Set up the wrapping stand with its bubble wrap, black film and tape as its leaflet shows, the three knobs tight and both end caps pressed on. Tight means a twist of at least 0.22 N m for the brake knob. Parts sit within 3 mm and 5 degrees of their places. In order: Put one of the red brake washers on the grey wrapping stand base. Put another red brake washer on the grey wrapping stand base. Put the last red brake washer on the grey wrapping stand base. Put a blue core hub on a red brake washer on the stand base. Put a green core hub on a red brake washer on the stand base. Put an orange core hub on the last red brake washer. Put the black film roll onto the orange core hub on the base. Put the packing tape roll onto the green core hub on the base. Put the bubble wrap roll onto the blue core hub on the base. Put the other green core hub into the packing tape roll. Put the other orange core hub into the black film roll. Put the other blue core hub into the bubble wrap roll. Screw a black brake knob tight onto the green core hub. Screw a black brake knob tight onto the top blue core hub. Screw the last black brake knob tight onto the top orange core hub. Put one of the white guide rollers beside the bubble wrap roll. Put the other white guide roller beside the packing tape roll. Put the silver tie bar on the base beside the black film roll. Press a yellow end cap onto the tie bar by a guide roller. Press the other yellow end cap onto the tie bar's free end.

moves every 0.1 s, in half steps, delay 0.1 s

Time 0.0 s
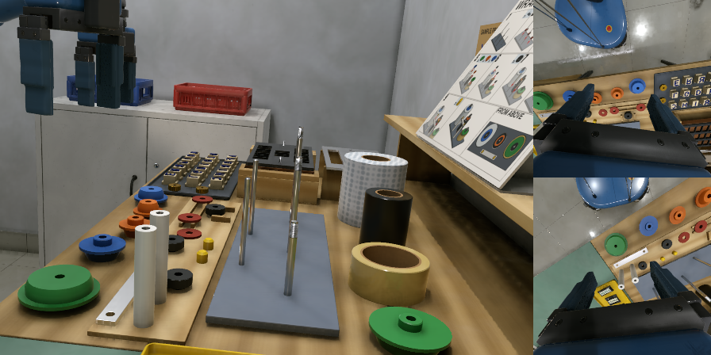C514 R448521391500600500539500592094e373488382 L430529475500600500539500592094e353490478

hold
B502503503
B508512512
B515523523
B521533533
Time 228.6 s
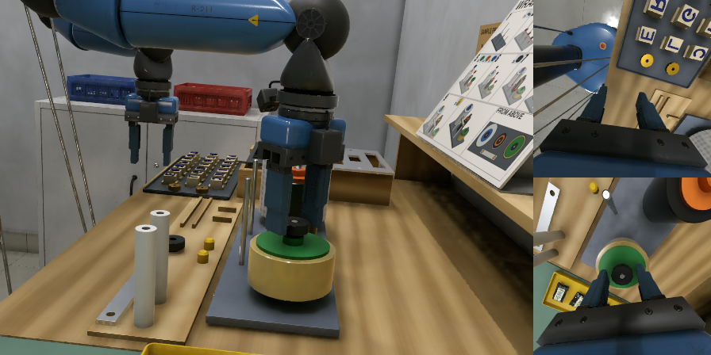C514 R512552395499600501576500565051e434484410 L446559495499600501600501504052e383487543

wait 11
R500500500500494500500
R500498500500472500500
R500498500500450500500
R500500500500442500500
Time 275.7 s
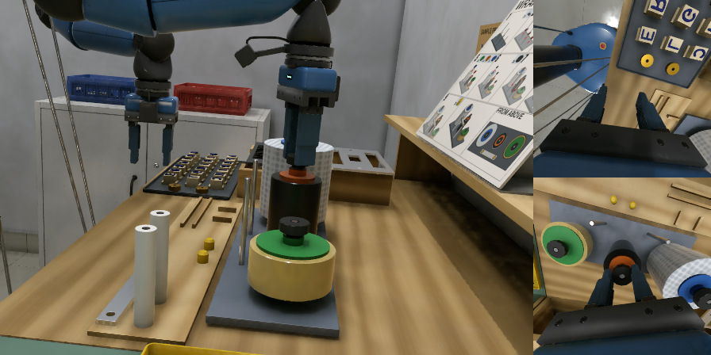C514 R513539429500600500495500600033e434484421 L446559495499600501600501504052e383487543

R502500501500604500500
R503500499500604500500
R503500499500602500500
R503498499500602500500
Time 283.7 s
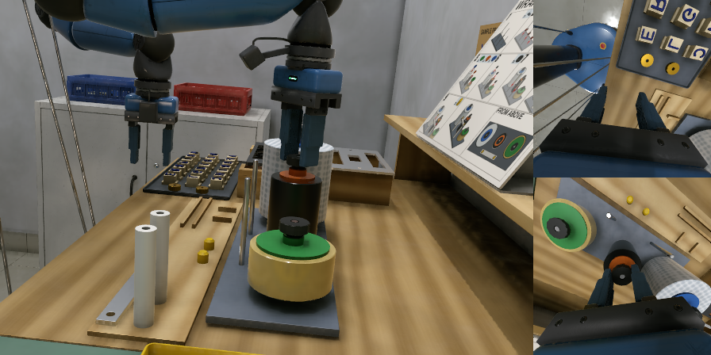C514 R514539429500600500457500590033e434484421 L446559495499600501600501504052e383487543

R502498501498610499500
R502498501498610499500
R502498501498608499500
R502500501498608499500
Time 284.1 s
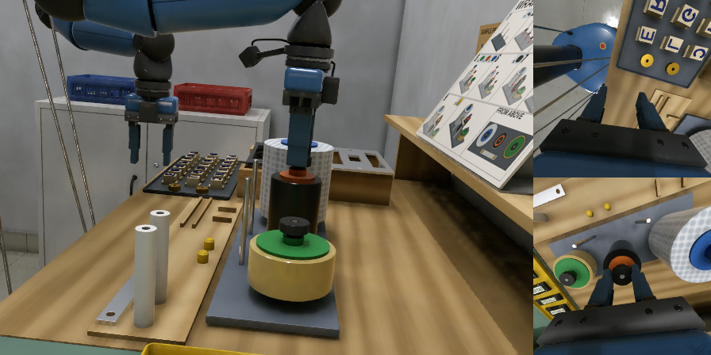C514 R514539429500600500538500592033e434484421 L446559495499600501600501504052e383487543

R503500499498608499500
R503500499500604500500
R503500499500590500500
R503500499500570500500
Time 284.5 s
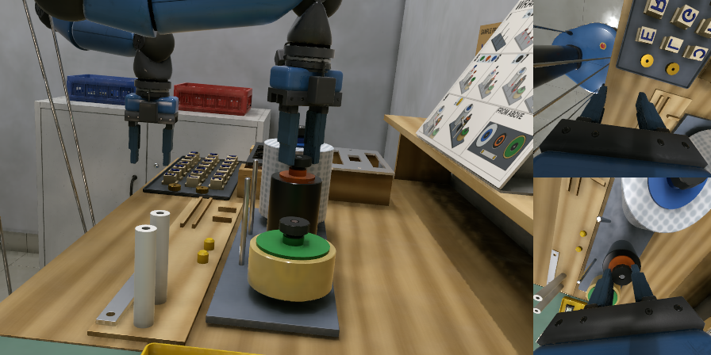C514 R514539429500600500592500539033e434484421 L446559495499600501600501504052e383487543

R501500498500538500500
hold
hold
hold
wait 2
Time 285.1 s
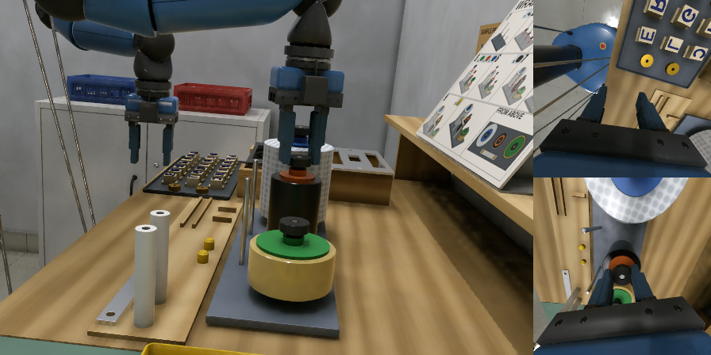C514 R514539429500600500597500523033e434484421 L446559495499600501600501504052e383487543

hold
hold
hold
R498500499
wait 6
R500500500
hold
hold
hold
R500500500500508500500
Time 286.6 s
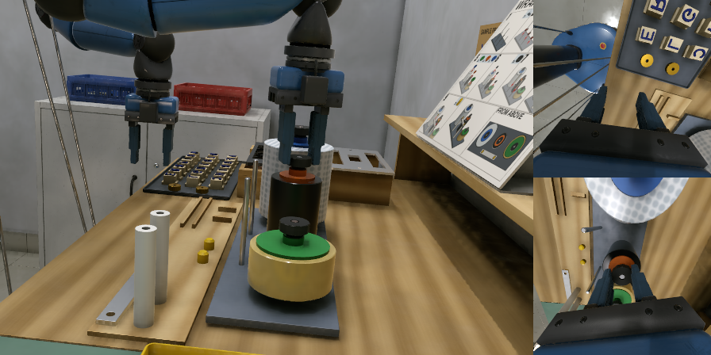C514 R514539429500600500597500524033e434484421 L446559495499600501600501504052e383487543

R500500500500520500500
R500500500500528500500
R500500500500530500500
R500500500500530500500
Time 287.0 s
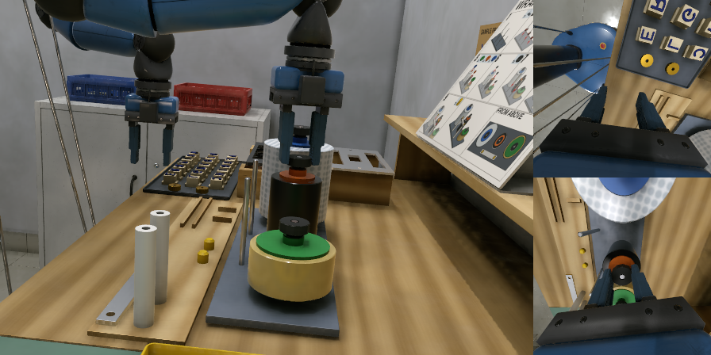C514 R514539429500600500600500505033e434484421 L446559495499600501600501504052e383487543

R500500500500530500500
R498500499500530500500
R498500499500530500500
R498500499500530500500
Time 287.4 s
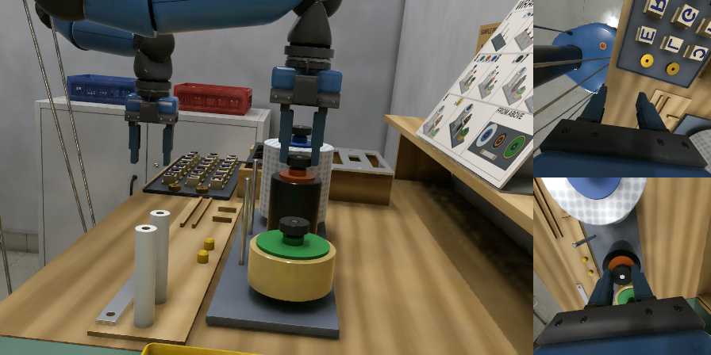C514 R514539429500600500599500485033e434484421 L446559495499600501600501504052e383487543

R500500500500530500500
R500500500500530500500
R500500500500530500500
R500500500500530500500
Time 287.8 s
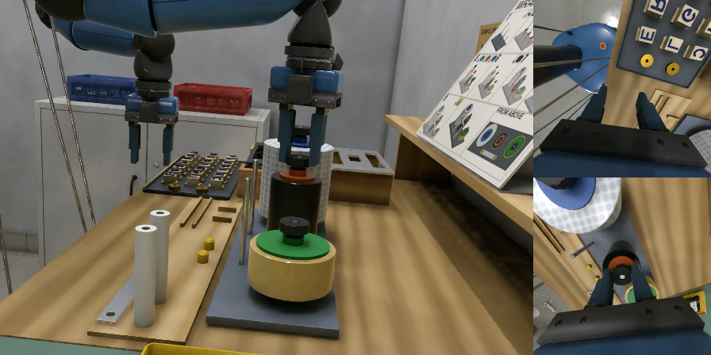C514 R514539429500600500593500463033e434484421 L446559495499600501600501504052e383487543

R500500500500532500500
R498500499500532500500
R498500499500530500500
R498500499500530500500
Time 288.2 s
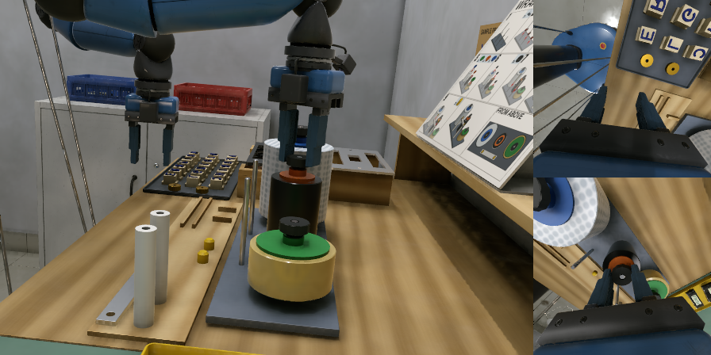C514 R514539429500600500581500442033e434484421 L446559495499600501600501504052e383487543

R500500500500530500500
R500500500500524500500
hold
hold
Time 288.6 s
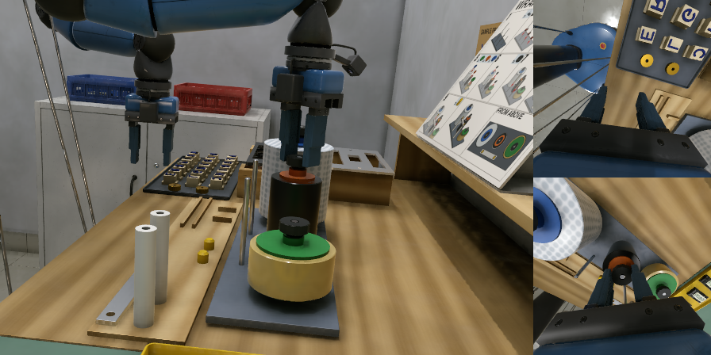C514 R514539429500600500569500428033e435484421 L446559495499600501600501504052e383487543

R500500500500500500518
hold
hold
hold
hold
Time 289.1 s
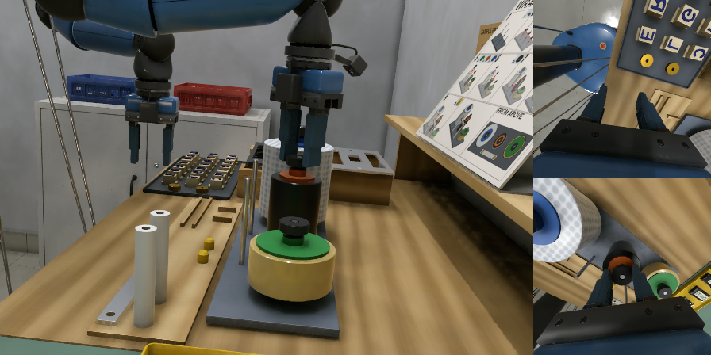C514 R514539429500600500569500428051e434484421 L446559495499600501600501504052e383487543

hold
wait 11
R500500500500486500500
R500500500500462500500
R498498499500446500500
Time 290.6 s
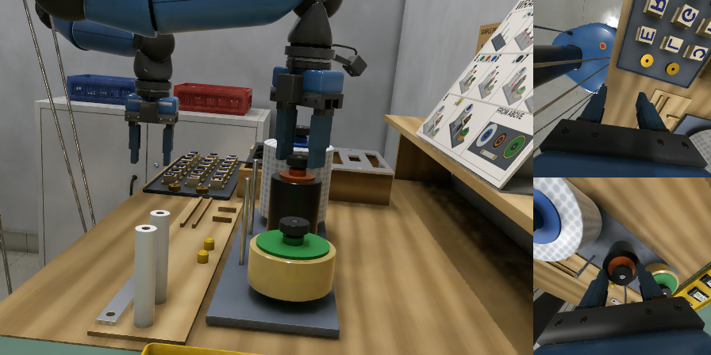C514 R514539429500600500575500434051e435484421 L446559495499600501600501504052e383487543

R498498499500440500500
R500500500500440500500
R500500500500440500500
R500500500500440500500
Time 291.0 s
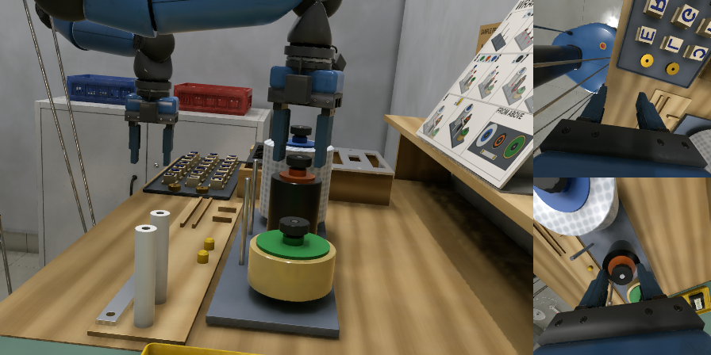C514 R514539429500600500597500474051e434484421 L446559495499600501600501504052e383487543

R500500500500440500500
R500500500500440500500
R500498500500440500500
R500498500500440500500
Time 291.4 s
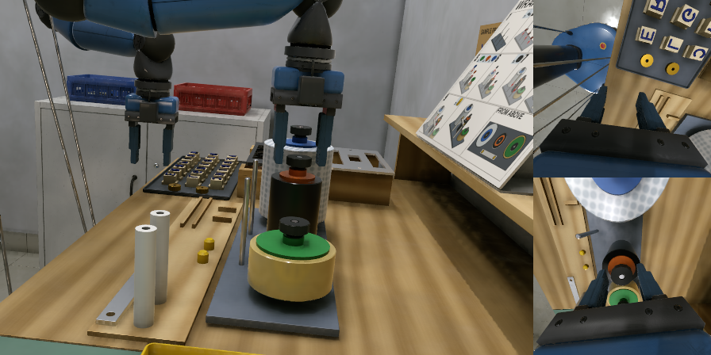C514 R514539429500600500598500521051e434484421 L446559495499600501600501504052e383487543

R500500500500442500500
R498500499500442500500
R498500499500440500500
R500500500499440502500
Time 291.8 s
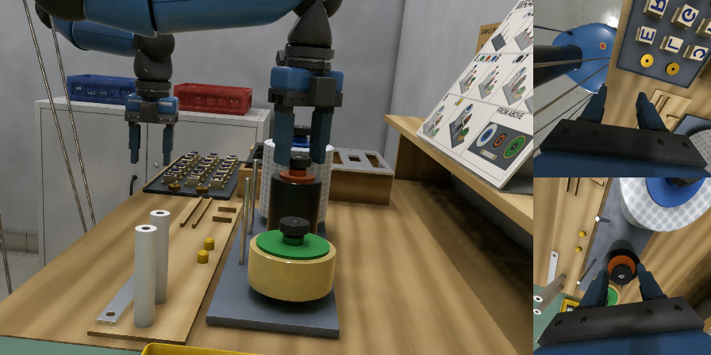C514 R514539429500600500579500562051e434484421 L446559495499600501600501504052e383487543

R500500500499440502500
R500498500500440500500
R498498499500440500500
R498500499500440500500
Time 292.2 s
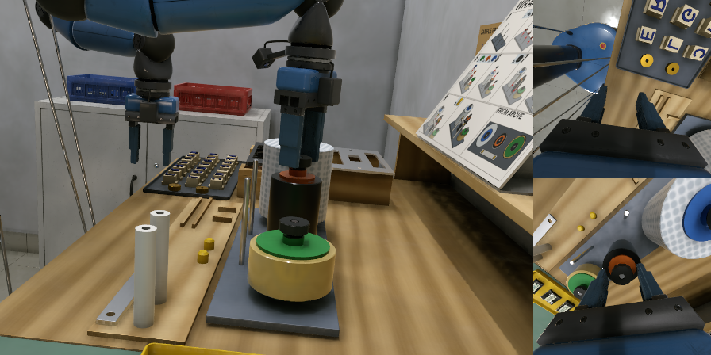C514 R514539429500600499537501593051e435484421 L446559495499600501600501504052e383487543

R498500499500442500500
R500500500500442500500
R500500500500440500500
R500500500500440500500
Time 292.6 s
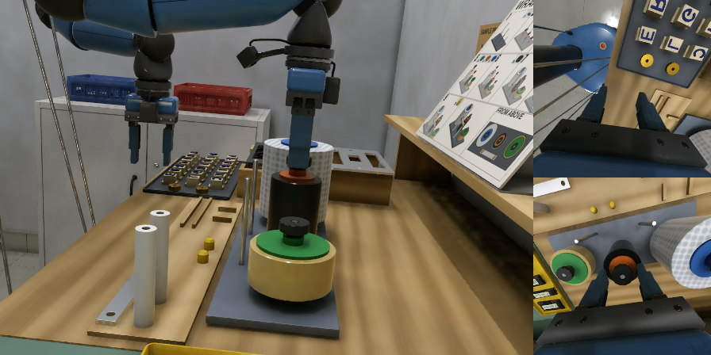C514 R514539429500600499497501600051e434484421 L446559495499600501600501504052e383487543

R500498500500440500500
R500498500500440500500
R500500500500440500500
R499500502500440500500
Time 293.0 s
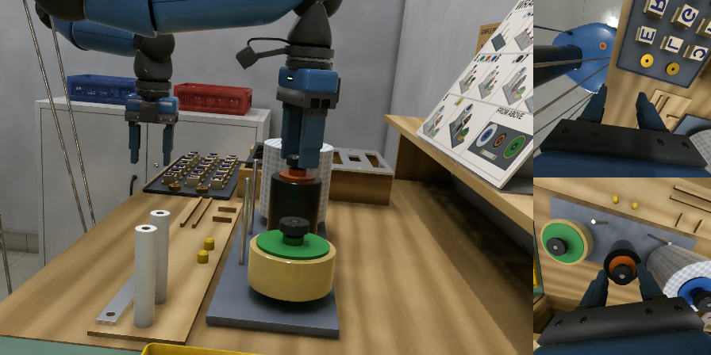C514 R514539429500600500447500585051e434484421 L446559495499600501600501504052e383487543

R499500502500454500500
R500500500500480500500
hold
hold
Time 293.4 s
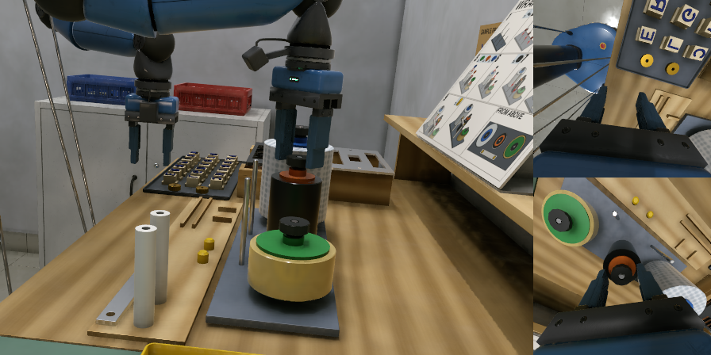C514 R514539429500600500431500572051e434484421 L446559495499600501600501504052e383487543

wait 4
R500498500500500500460
R500498500500500500460
R500500500500500500460
R500500500
R500500500500500500461
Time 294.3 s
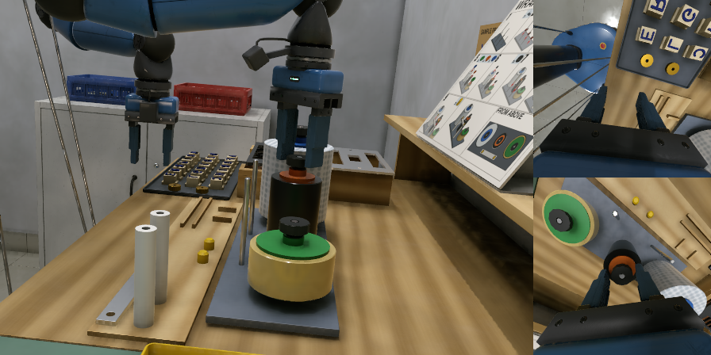C514 R514539429500600500431500572034e435484421 L446559495499600501600501504052e383487543

hold
hold
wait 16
R500500500500516500500
R500500500500546500500
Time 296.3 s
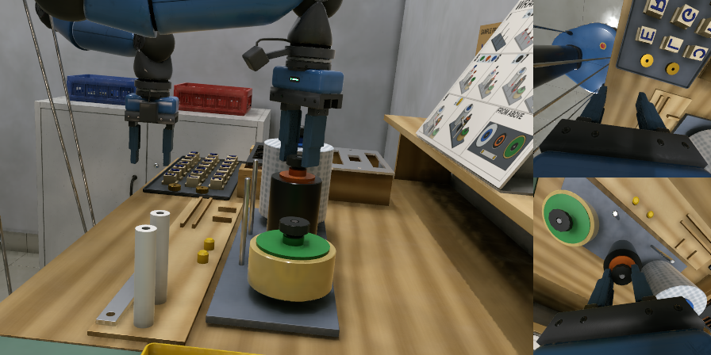C514 R514539429500600500435500576033e435484421 L446559495499600501600501504052e383487543

R500500500500566500500
R500500500500560500500
R500500500500542500500
R500500500500530500500
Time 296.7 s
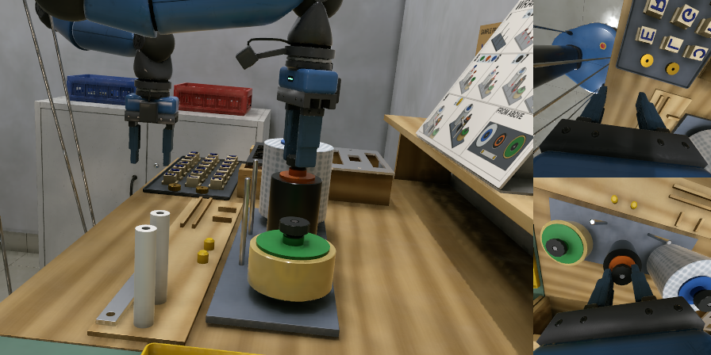C514 R514539429500600500470500596033e435484421 L446559495499600501600501504052e383487543

R500500500500526500500
R500500500500524500500
R500500500500524500500
R500500500500526500500
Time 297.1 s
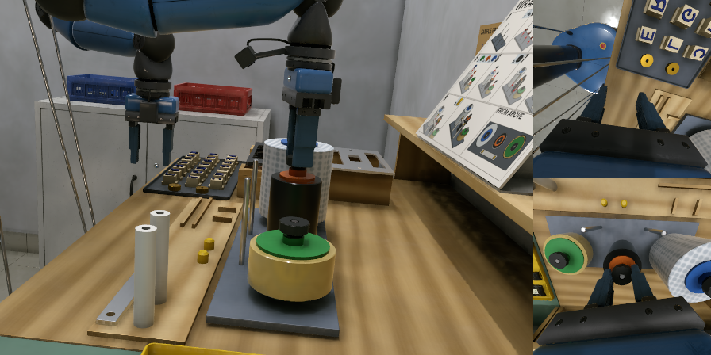C514 R514539429500600500488500599033e435484421 L446559495499600501600501504052e383487543

R500500500500526500500
R500500500500524500500
R500500500500524500500
R500500500500526500500
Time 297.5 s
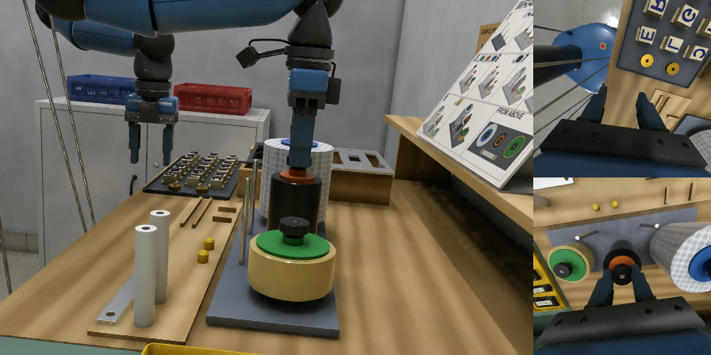C514 R514539429500600500506500600033e435484421 L446559495499600501600501504052e383487543

R500500500500526500500
R500500500500526500500
R500500500500526500500
R500500500500526500500
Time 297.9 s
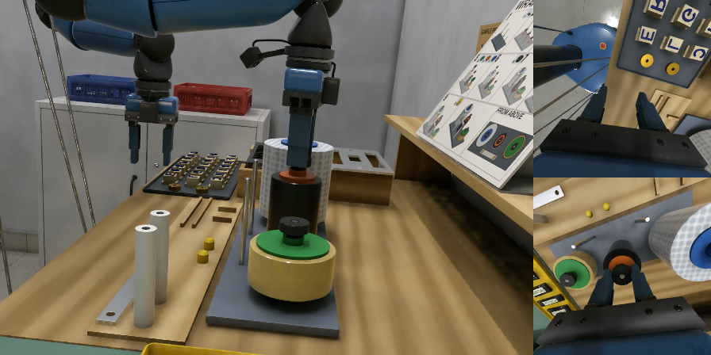C514 R514539429500600500525500597033e435484421 L446559495499600501600501504052e383487543

R500500500500526500500
R500500500500524500500
R500500500500494500500
hold
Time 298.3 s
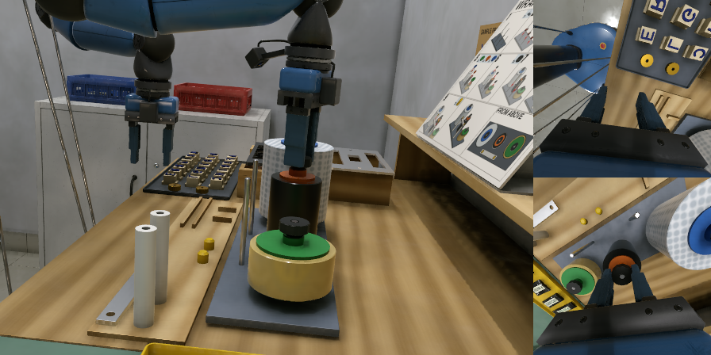C514 R514539429500600500534500594033e435484421 L446559495499600501600501504052e383487543

R500500500500494500500
hold
hold
R500500500500500500518
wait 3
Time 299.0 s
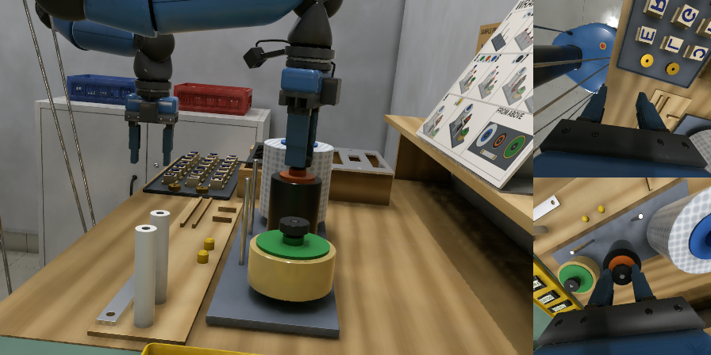C514 R514539429500600500532500595035e435484421 L446559495499600501600501504052e383487543

hold
hold
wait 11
R500500500500494500500
R500500500500472500500
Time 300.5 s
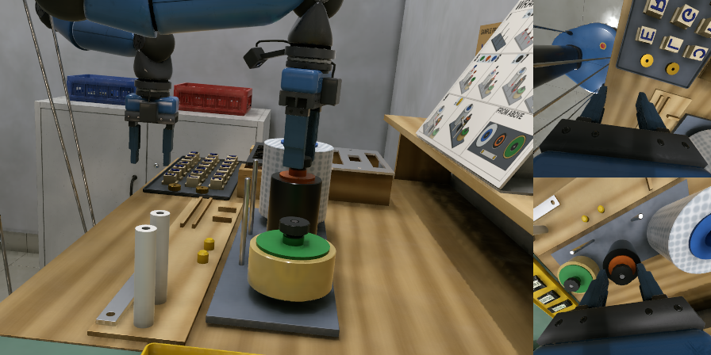C514 R514539429500600500532500595051e435484421 L446559495499600501600501504052e383487543

R500498500500450500500
R500498500500442500500
R500500500500440500500
R498500499500440500500
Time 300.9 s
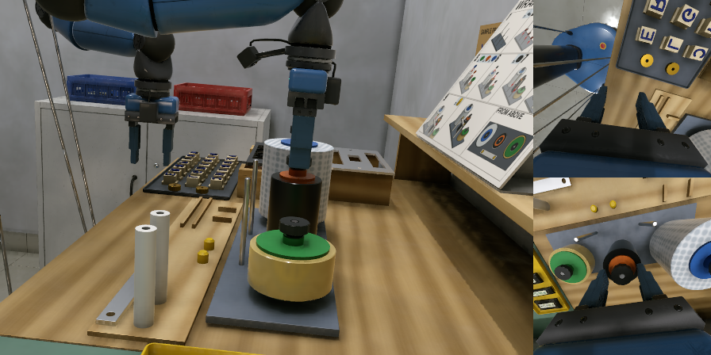C514 R514539429500600500489500599051e435484421 L446559495499600501600501504052e383487543

R498500499500440500500
R500500500500440500500
R500498500500440500500
R500498500500446500500
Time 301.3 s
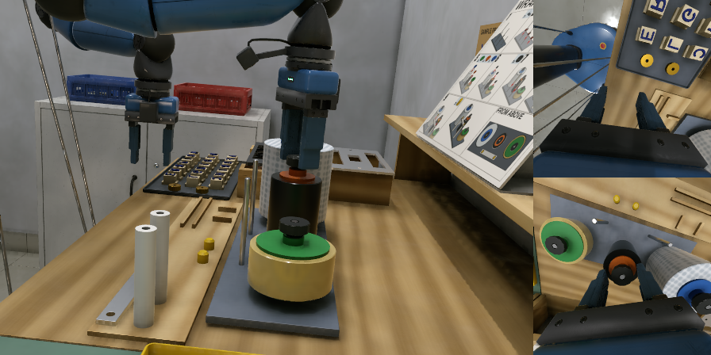C514 R514539429500600500450500587051e435484421 L446559495499600501600501504052e383487543

R500500500500470500500
R500500500500492500500
hold
hold
